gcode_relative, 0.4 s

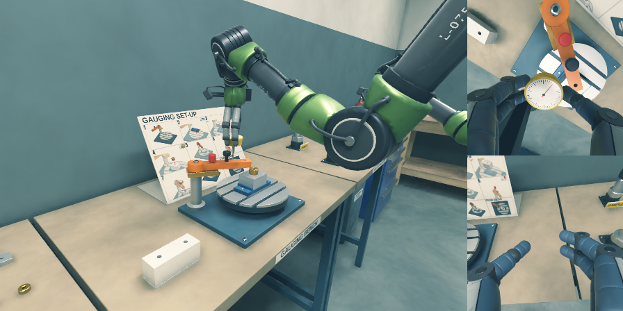R 547 -276 240, 81 11 -57, 13 -99 0, 39, tips 0 -29 146, 12 27 146, -12 28 147. L 600 211 245, -3 4 -100, 61 -79 -5, 40, tips 0 29 144, 12 -28 147, -12 -29 146. Base. Camera 72 688 427, 70 -64 -31, -66 -75 3

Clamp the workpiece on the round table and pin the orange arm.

T1 G91 G1 X0.0 Y-0.4 Z-0.1 A0.0 B0.0 C0.0 S39.6
T2 G91 G1 X14.6 Y-48.1 Z-14.7 A0.0 B0.0 C0.0 S25.1
